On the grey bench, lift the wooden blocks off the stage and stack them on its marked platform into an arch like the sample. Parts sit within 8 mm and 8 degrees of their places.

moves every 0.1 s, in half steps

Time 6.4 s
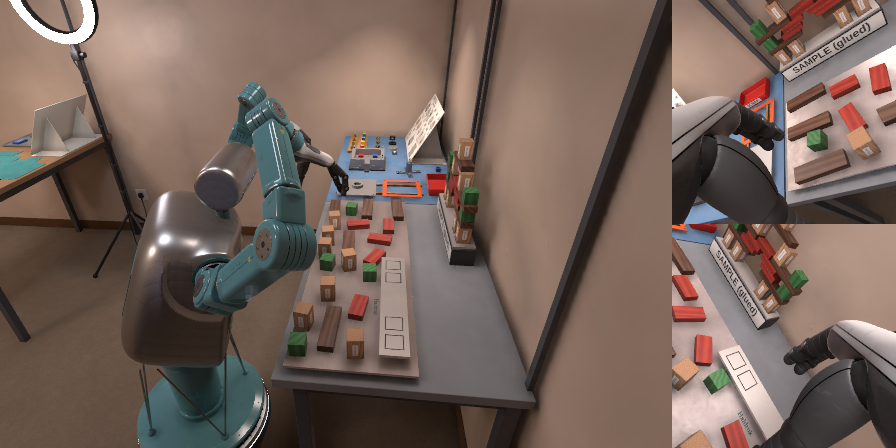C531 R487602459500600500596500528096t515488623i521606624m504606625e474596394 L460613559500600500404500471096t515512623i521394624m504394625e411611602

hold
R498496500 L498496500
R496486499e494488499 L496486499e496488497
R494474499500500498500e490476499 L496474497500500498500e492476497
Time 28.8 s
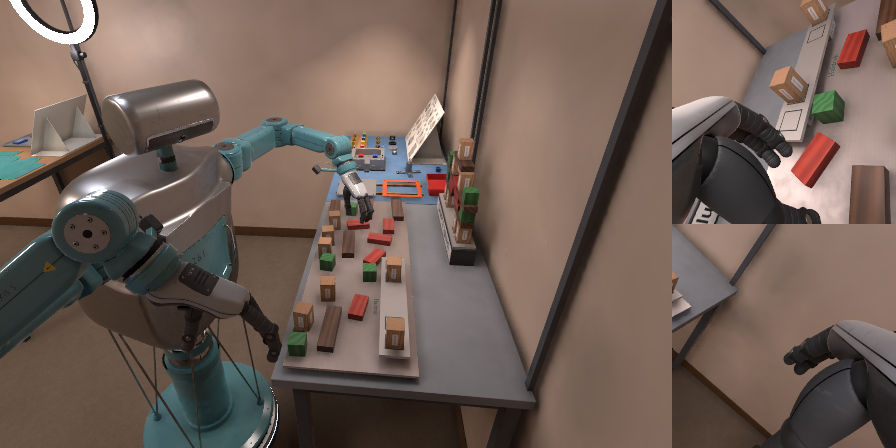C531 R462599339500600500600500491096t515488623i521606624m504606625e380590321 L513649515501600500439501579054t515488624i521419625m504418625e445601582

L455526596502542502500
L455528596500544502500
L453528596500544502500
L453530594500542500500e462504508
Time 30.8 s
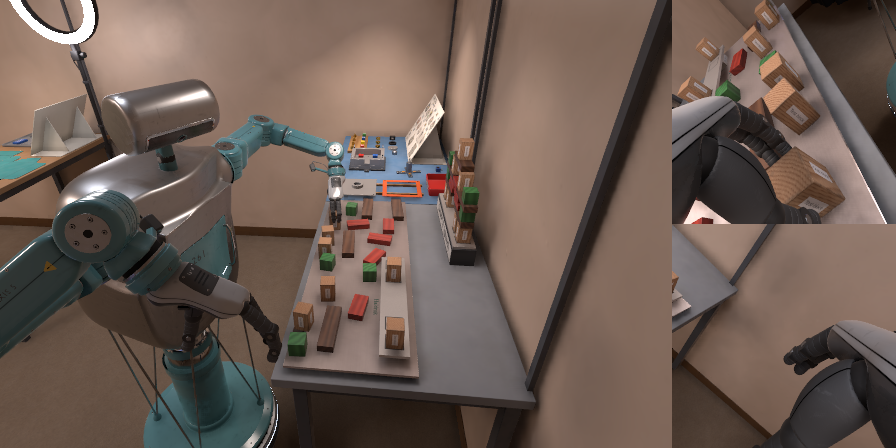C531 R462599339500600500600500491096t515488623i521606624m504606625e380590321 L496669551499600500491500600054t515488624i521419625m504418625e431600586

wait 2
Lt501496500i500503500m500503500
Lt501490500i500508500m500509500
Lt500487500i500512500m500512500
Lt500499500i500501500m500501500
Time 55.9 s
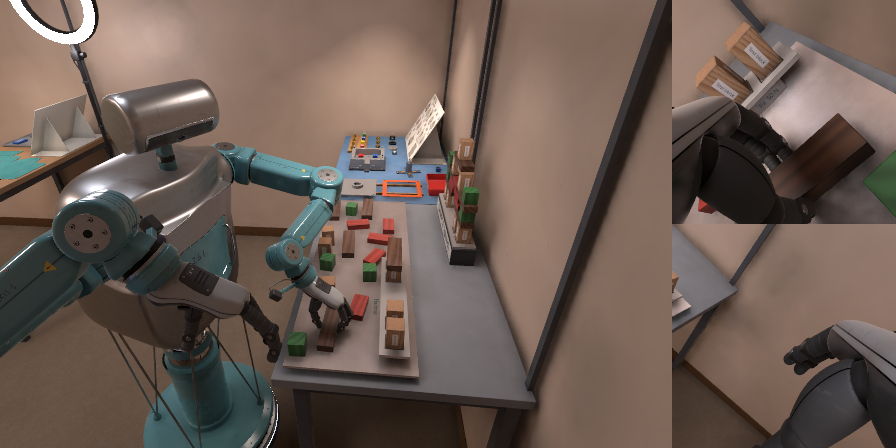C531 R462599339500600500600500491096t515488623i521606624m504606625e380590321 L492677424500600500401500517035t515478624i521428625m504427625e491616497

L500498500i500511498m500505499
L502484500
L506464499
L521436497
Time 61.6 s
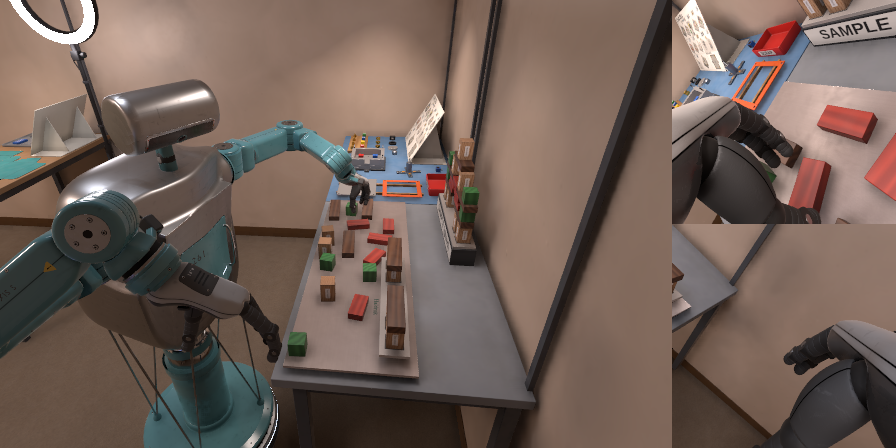C531 R462599339500600500600500491096t515488623i521606624m504606625e380590321 L516653541500600500447500415053t515487624i521419626m504419625e459602575

L486522619500470500500
L486522617502470500500
L487522613502470500500
L489518601500474500500
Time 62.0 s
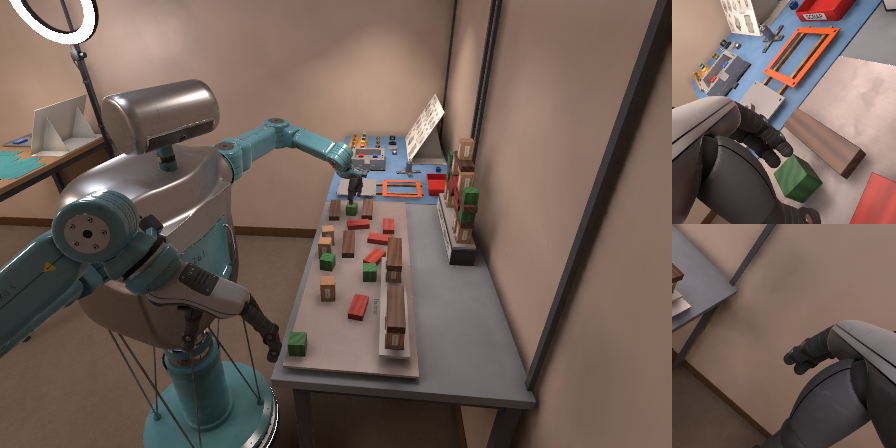C531 R462599339500600500600500491096t515488623i521606624m504606625e380590321 L513658565499600500467500406053t515487624i521419626m504419625e446601581

L489516585500478500500
L493512560500484500500
L495508536502490500500
L498502516
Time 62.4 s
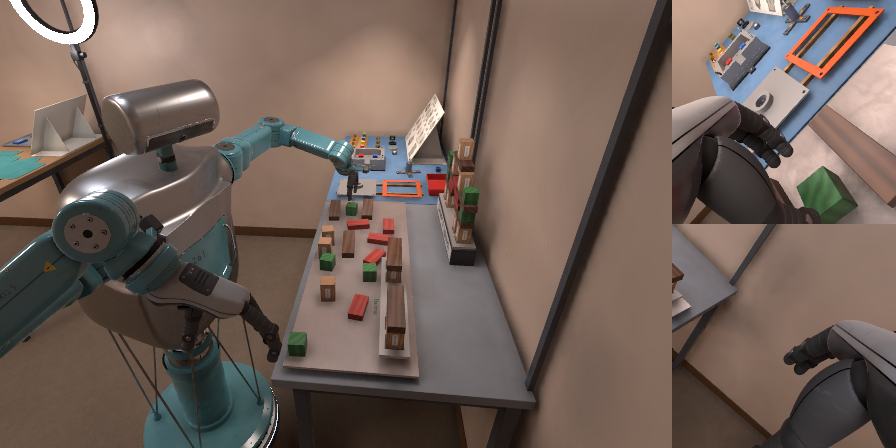C531 R462599339500600500600500491096t515488623i521606624m504606625e380590321 L512660577499600500477500403053t515487624i521419626m504419625e441601583

L499500504
hold
hold
hold
L500506500500502498500
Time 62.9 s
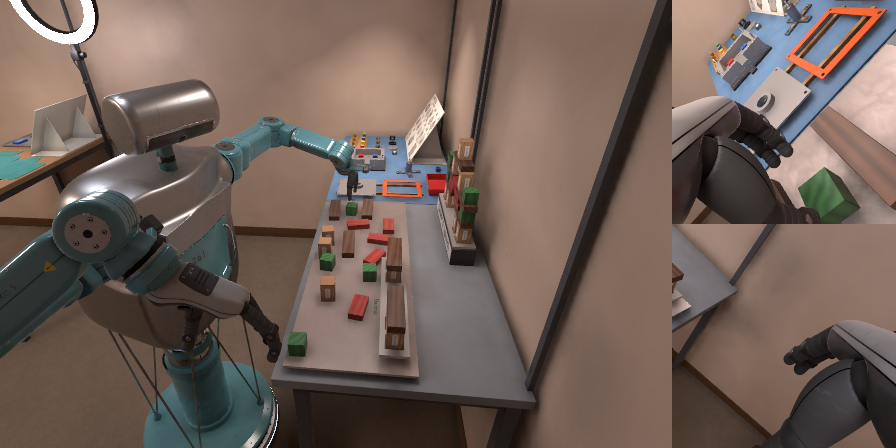C531 R462599339500600500600500491096t515488623i521606624m504606625e380590321 L512660577500600500476500403053t515487624i521419626m504419625e441601583

L500516500498504498500
L500532500
L500544500
L500548498
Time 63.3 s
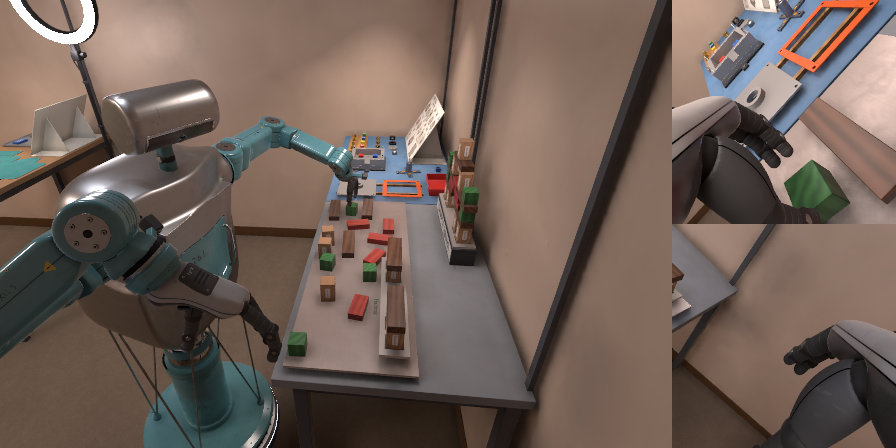C531 R462599339500600500600500491096t515488623i521606624m504606625e380590321 L512666577500600500475500403053t515487624i521419626m504419625e441601583

L500542500
L500530500
L500520500
hold
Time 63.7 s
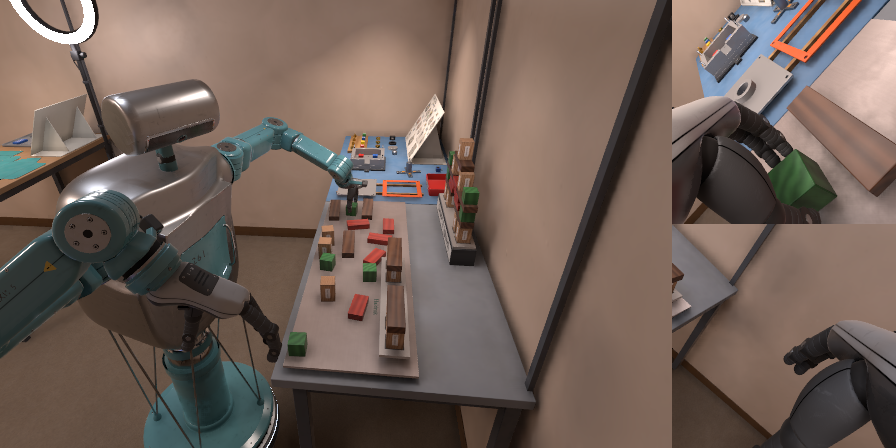C531 R462599339500600500600500491096t515488623i521606624m504606625e380590321 L512673577500600500475500403053t515487624i521419626m504419625e443602583

L500502500
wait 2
Lt500494500i500506500m500505500
Lt500488500i500511500m500511500
Lt500488500i500512499m500512500
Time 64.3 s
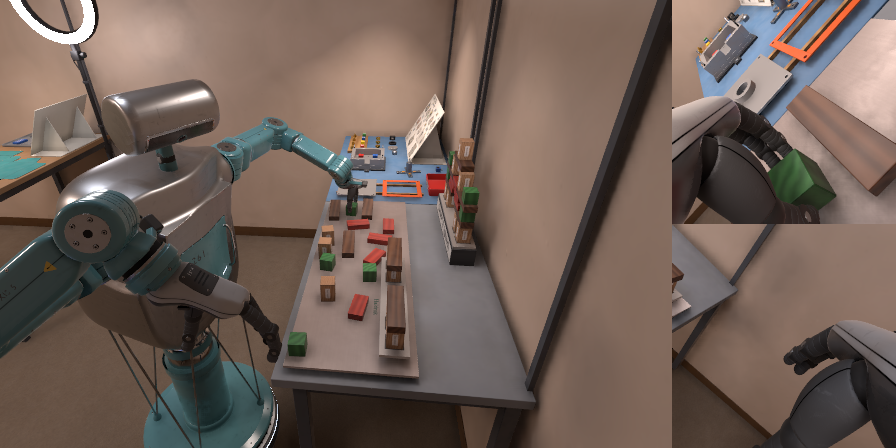C531 R462599339500600500600500491096t515488623i521606624m504606625e380590321 L512673577500600500475500403044t515483624i521424626m504424625e443602583

Lt500497500i500502499m500501500
Lt501493499i499504499m500500499
Lt501486497i499507498m501502498
L500492498500502500500t501485497i499510498m501504499
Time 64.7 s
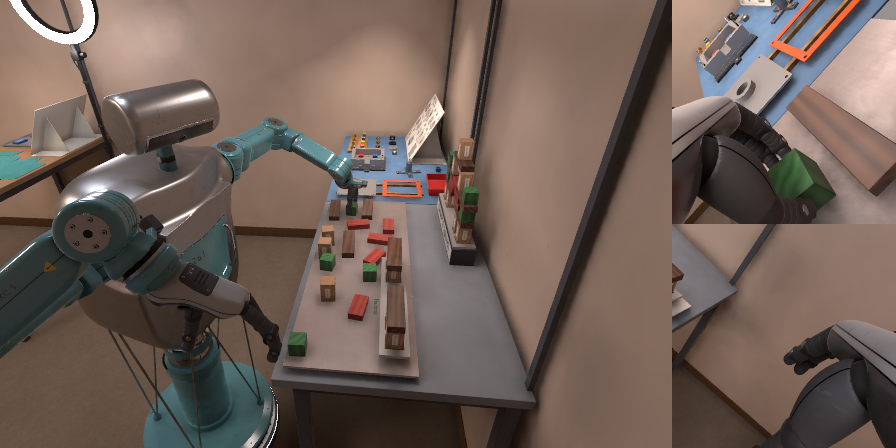C531 R462599339500600500600500491096t515488623i521606624m504606625e380590321 L512673577500600500475500403036t515478624i521427625m504427625e443602583

L501478496t501485497i500511498m500505499
L504458484502508500500m500506499
L512440463502516500500
L517434440500526500500m500505499
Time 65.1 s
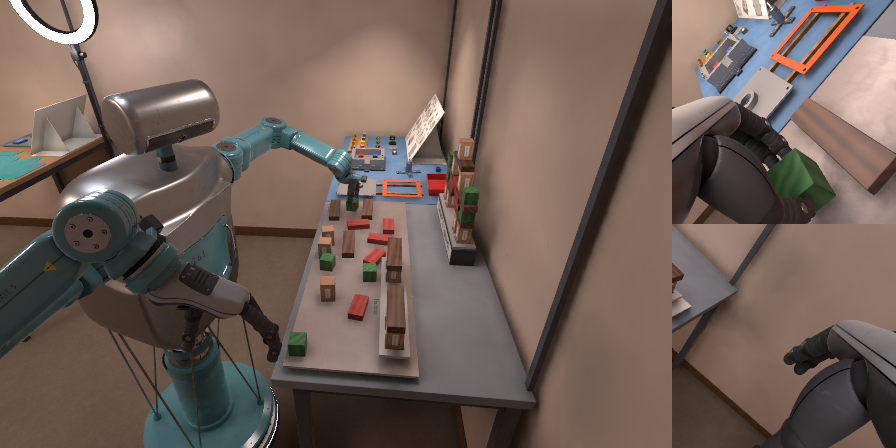C531 R462599339500600500600500491096t515488623i521606624m504606625e380590321 L513667574500600500471500404035t515478624i521428625m504427625e442601583

L522438422500534502500
L525448415500538502500
L528458411500540500500
L526464409500540500500
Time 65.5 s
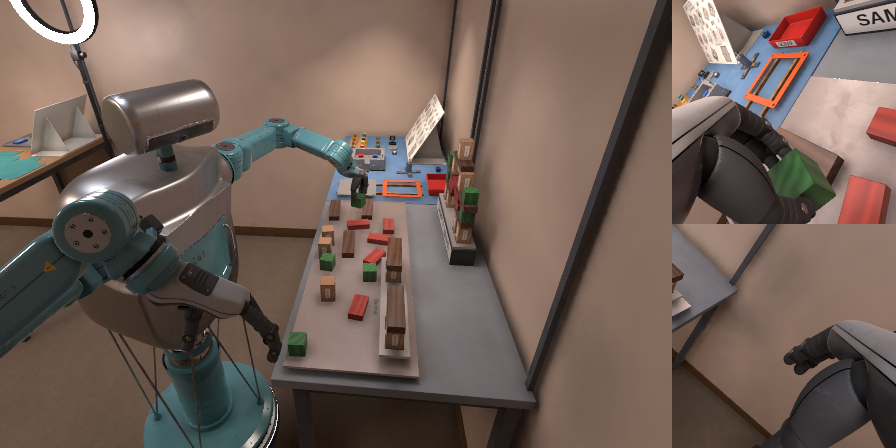C531 R462599339500600500600500491096t515488623i521606624m504606625e380590321 L518654556500600501445500417035t515478624i521428625m504427625e447601581

L526468407498540500500
L526472405498540500500
L526476405500540500500
L528478405500542500500
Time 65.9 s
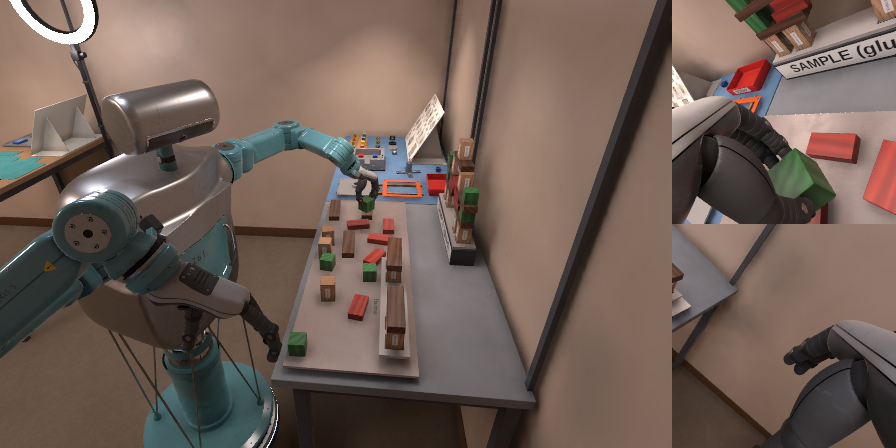C531 R462599339500600500600500491096t515488623i521606624m504606625e380590321 L524648536500600501423500436035t515478624i521428625m504427625e457602576

L528480407500542500500e547494469
L528482407498540500500
L526484405498540500500
L526486405500542500500
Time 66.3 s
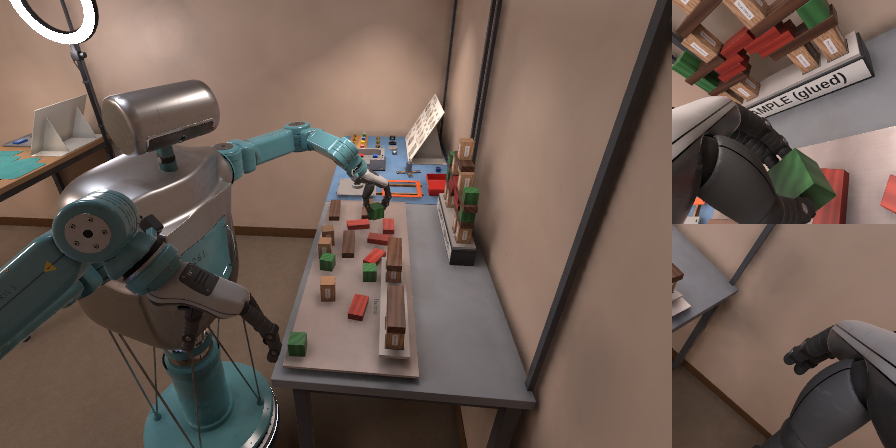C531 R462599339500600500600500491096t515488623i521606624m504606625e380590321 L530644516500600500407500462035t515478624i521428625m504427625e468602568

L526486405500542500500
L528488405498542500500
L528488405498542500500
L525490413500538500500
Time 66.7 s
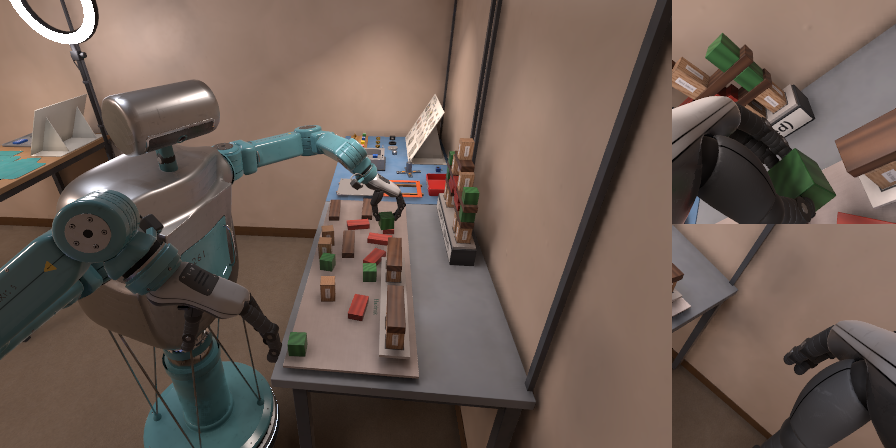C531 R462599339500600500600500491096t515488623i521606624m504606625e380590321 L536641495500600500400500492035t515478624i521428625m504427625e477602558

L521492426500532500500e531492458
L516494446498524498500
L510496463498516498500
L505500481498508500500
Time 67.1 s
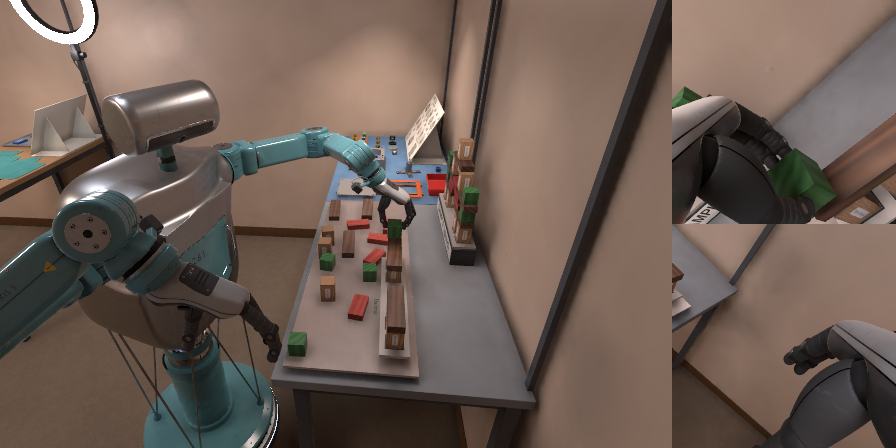C531 R462599339500600500600500491096t515488623i521606624m504606625e380590321 L539640484500600500400500510035t515478624i521428625m504427625e482601551

hold
hold
hold
hold
L500506500
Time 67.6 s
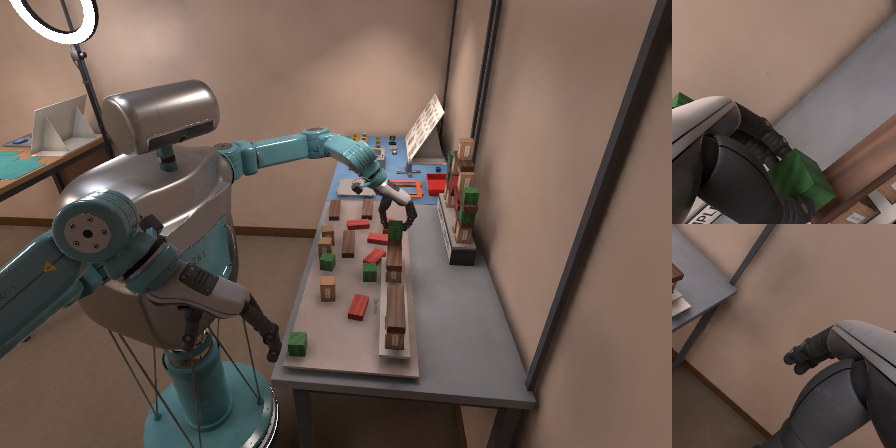C531 R462599339500600500600500491096t515488623i521606624m504606625e380590321 L539640482500600500401500512035t515478624i521428625m504427625e482601551

L500512498
L500520498
L500524500498502500500
L500520500
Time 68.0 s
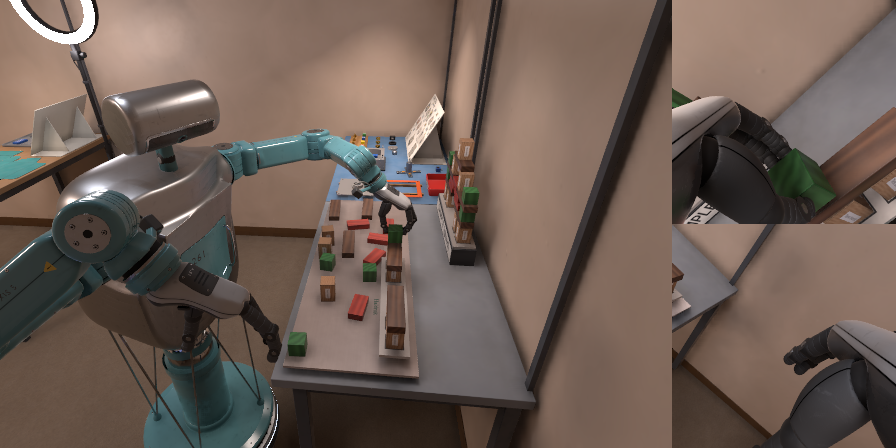C531 R462599339500600500600500491096t515488623i521606624m504606625e380590321 L539644482500600499401500513035t515478624i521428625m504427625e482603551

L500512500500500500500
L498506500
hold
hold
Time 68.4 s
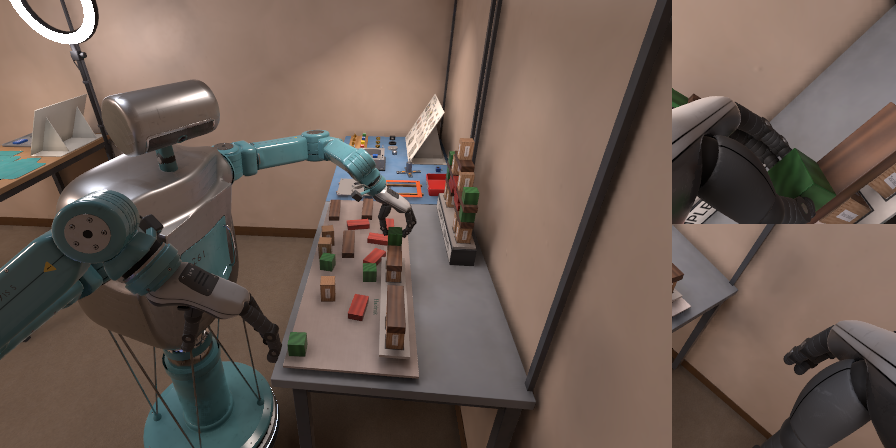C531 R462599339500600500600500491096t515488623i521606624m504606625e380590321 L539645482500600499401500513035t515478624i521428625m504427625e482604551

hold
Lt501492498i500505499m500502499
L500500500t499500500i500501500m500501500
L500498500t500501500i500499500m500499500
L500496500t500501500i500498500m500498500
Lt500502500i500498500m500497500
L500492500t500502500i500497500m500497500
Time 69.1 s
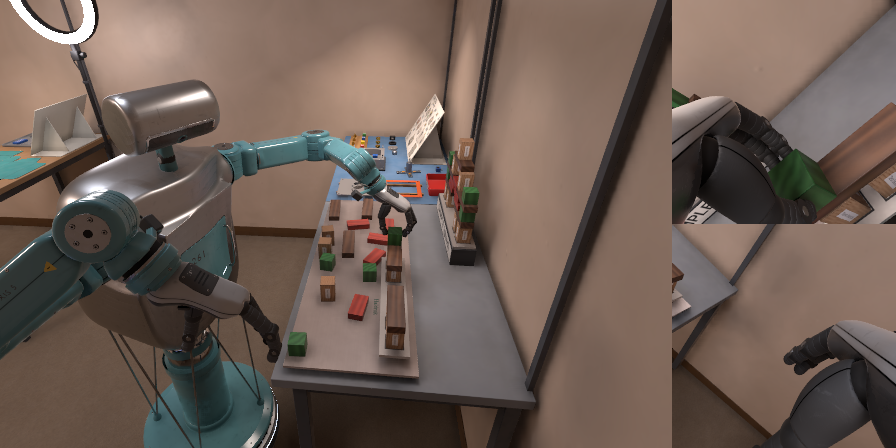C531 R462599339500600500600500491096t515488623i521606624m504606625e380590321 L539645482500600499401500513040t515480624i521426625m504425625e482603551

L500478500t500508500i500493500m500493500
L499460504500502500500t500507500m500495500
L490446523500514500500m500496500
L481444544500530500500
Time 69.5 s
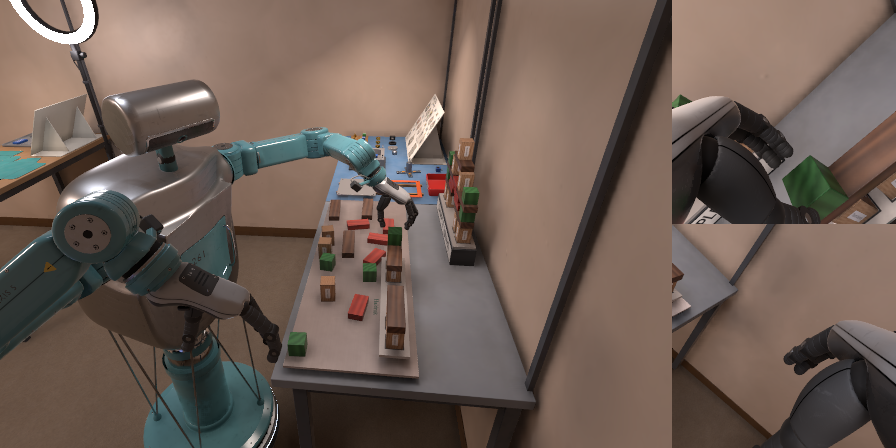C531 R462599339500600500600500491096t515488623i521606624m504606625e380590321 L539637484500600499401500517053t515487624i522419625m504419625e481601553

L472470565500544500500
L468506576502550500500
L471552570502546500500
L475586557500538500500
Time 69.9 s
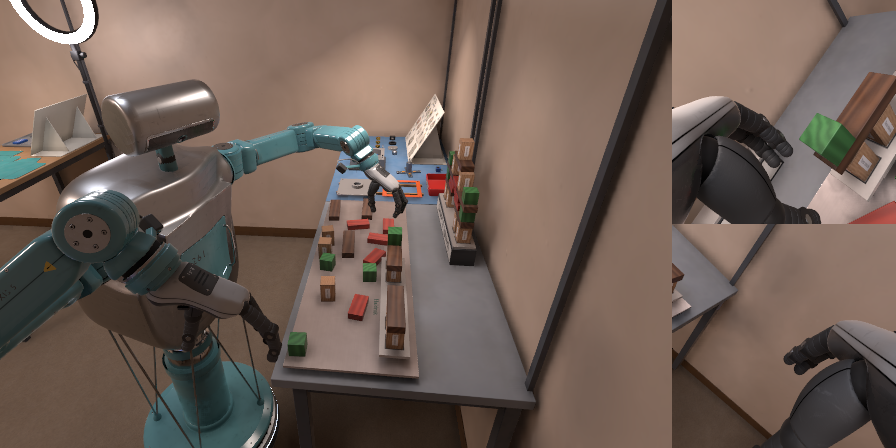C531 R462599339500600500600500491096t515488623i521606624m504606625e380590321 L533636496500600500410500544054t515488624i521419625m504419625e469602567

L484602536500524500500
L493598517500510500500e482514513
L497574504
L500546502
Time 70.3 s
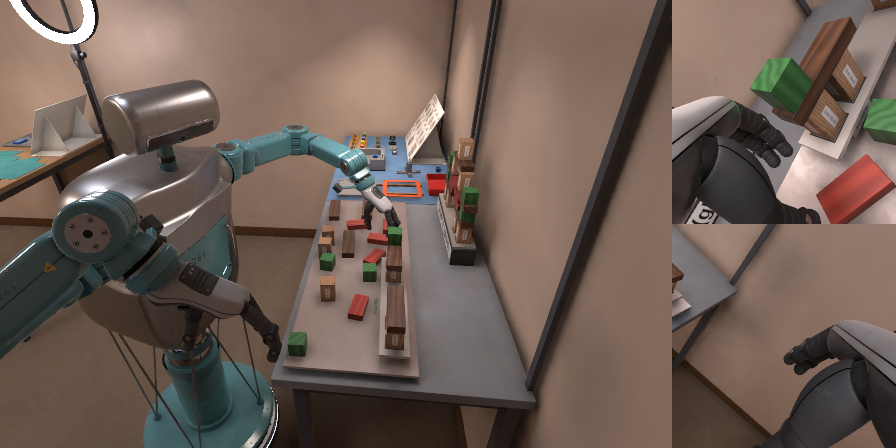C531 R462599339500600500600500491096t515488623i521606624m504606625e380590321 L530657503501600500418500557054t515488624i521419625m504419625e463605572

L500524502500500500500
hold
hold
hold
L500510498
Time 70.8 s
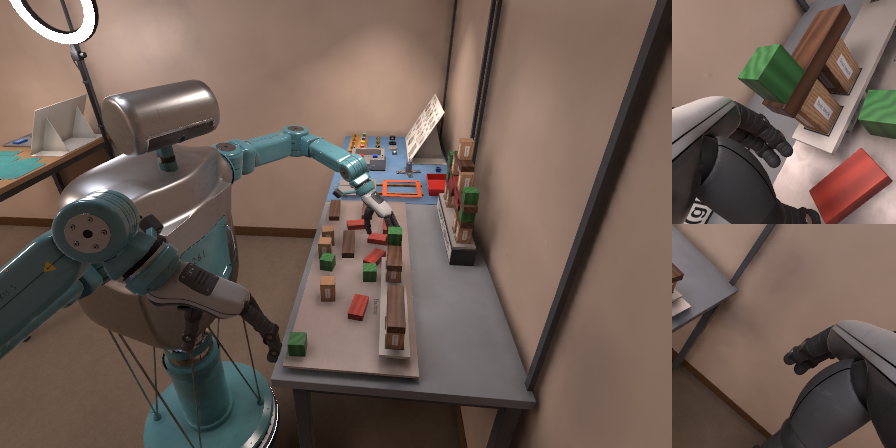C531 R462599339500600500600500491096t515488623i521606624m504606625e380590321 L530660503501600500418500557054t515488624i521419625m504419625e463606572

L498522498500500502500
L498542498
L500556498
L500560500
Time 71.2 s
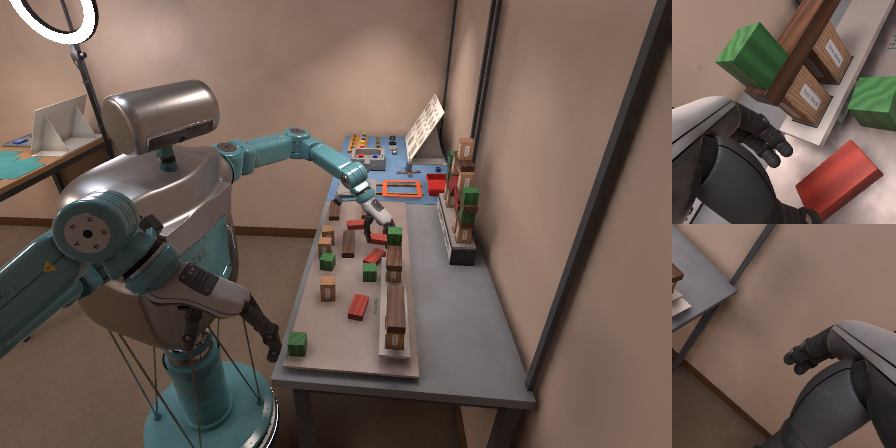C531 R462599339500600500600500491096t515488623i521606624m504606625e380590321 L530668502500600500418500557054t515488624i521419625m504419625e464608571

L500554500
L500540500
L500524500
L500512500
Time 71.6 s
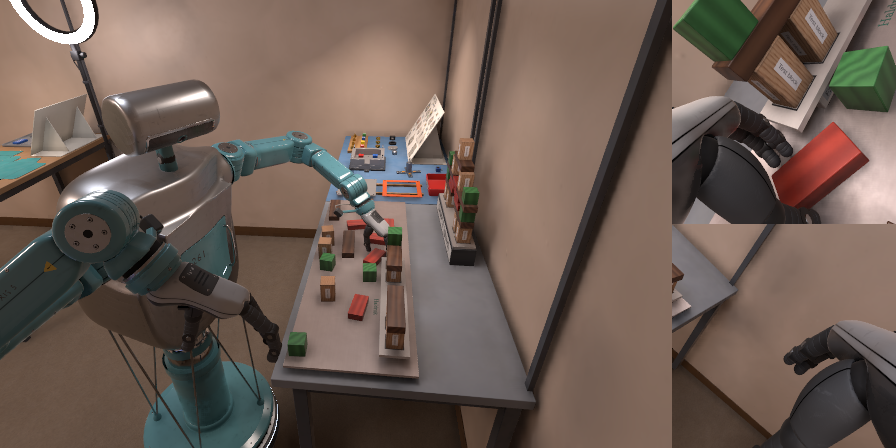C531 R462599339500600500600500491096t515488623i521606624m504606625e380590321 L530676502500600500418500557054t515488624i521419625m504419625e465611570

hold
L500500500
hold
Lt500496500i500503500m500503500
Lt500490500i500508500m500508500
Lt500487500i500512500m500512500
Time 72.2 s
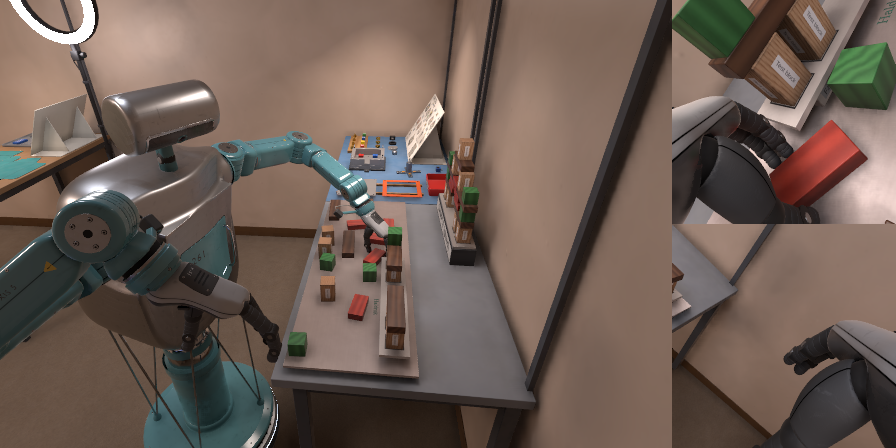C531 R462599339500600500600500491096t515488623i521606624m504606625e380590321 L530677502500600500418500557051t515486624i521420625m504420625e465611570

Lt500499500i500501500m500501500
Lt501494499i499504499m500501499
Lt502485497i499509498m500503499
Lt502475494i499516497m500508498
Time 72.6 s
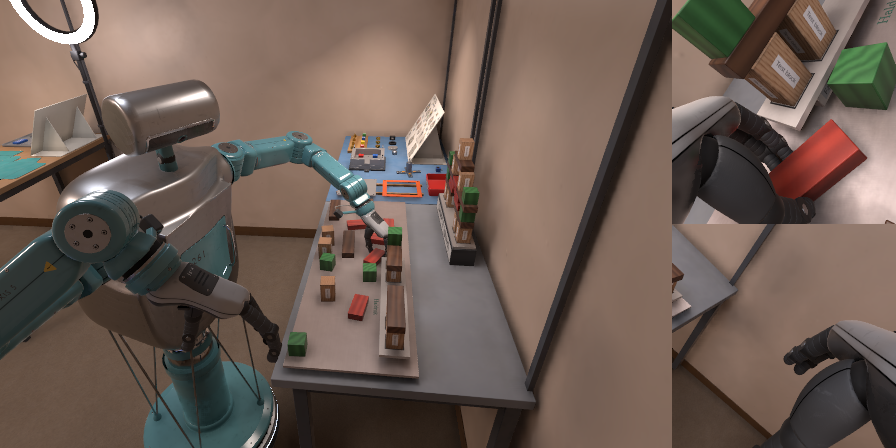C531 R462599339500600500600500491096t515488623i521606624m504606625e380590321 L530677503500600500418500557036t515477624i521427625m504426625e465611570

Li500515497
L500496500t502477494i500516496m501509498
L500480502i500517496
L500458502500498498500
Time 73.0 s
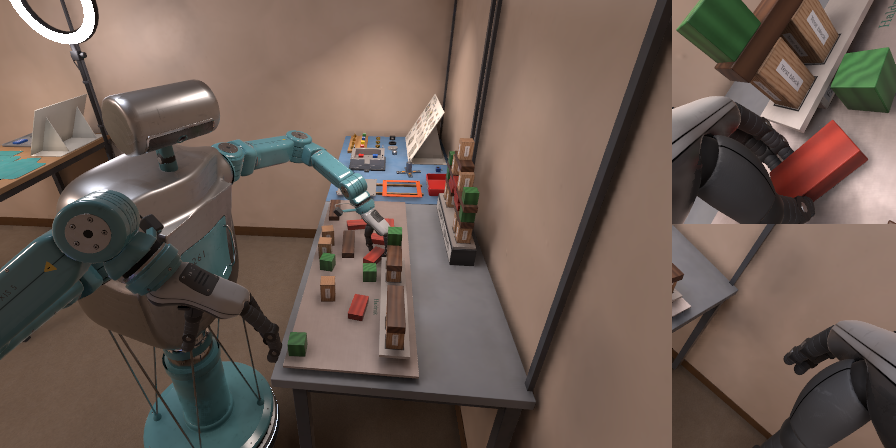C531 R462599339500600500600500491096t515488623i521606624m504606625e380590321 L530675503500600500418500557034t515477624i522428625m505427625e464611570

L500422500t502477493i499516496
L500390500
L503368496
L501364490500496502500e511464494
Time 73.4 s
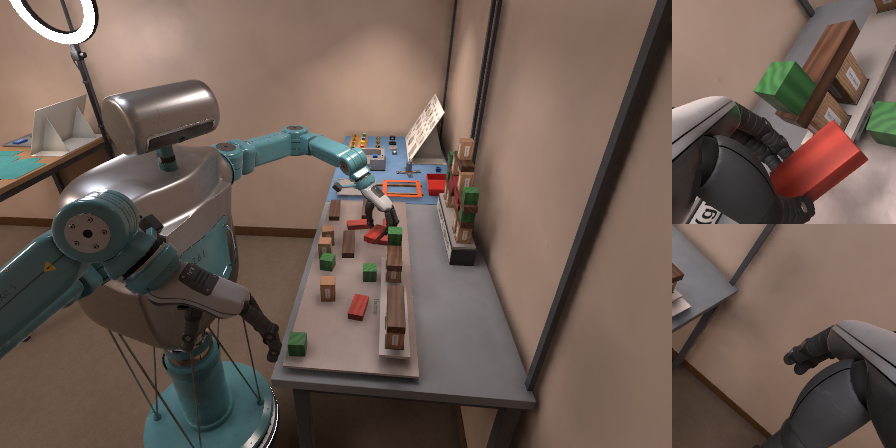C531 R462599339500600500600500491096t515488623i521606624m504606625e380590321 L530655503501600500417501556034t515477624i521428625m505427625e463606572

L504370470500490502500e527464480
L510384449500482500500e549468459
L516422423500472500500e566478437
L519460404500464500500e575484418
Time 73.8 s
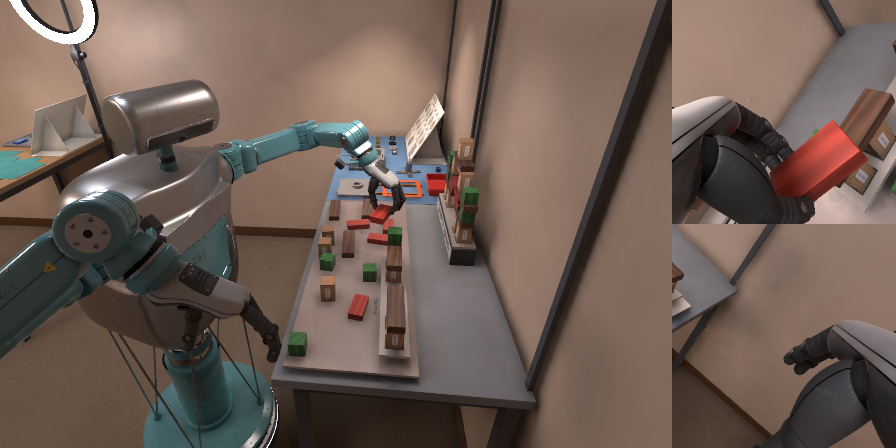C531 R462599339500600500600500491096t515488623i521606624m504606625e380590321 L533630490500600500409500542034t515477624i521428625m505427625e472599564

L520502394500460500500e572492410
L520532396500462500500e565500403
L518552410500468500500
L513558429500474500500
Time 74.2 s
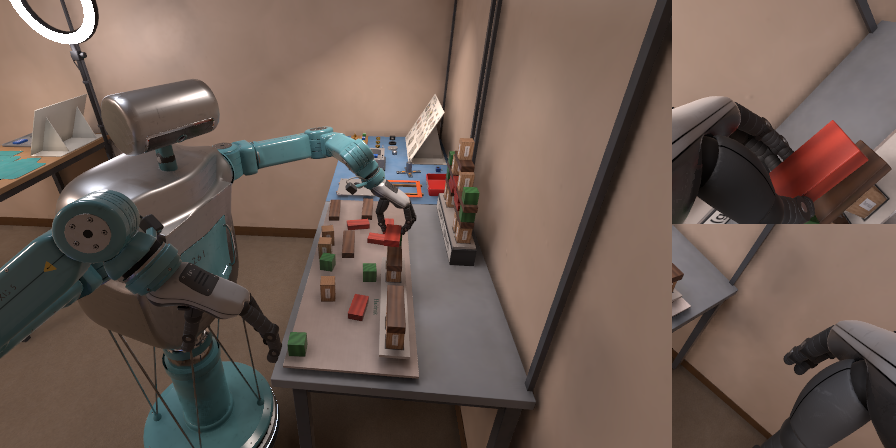C531 R462599339500600500600500491096t515488623i521606624m504606625e380590321 L536636471500600500402500520034t515477624i521428625m505427625e486599544

L507550456500484498500
L503536478500492498500
L501518492
hold
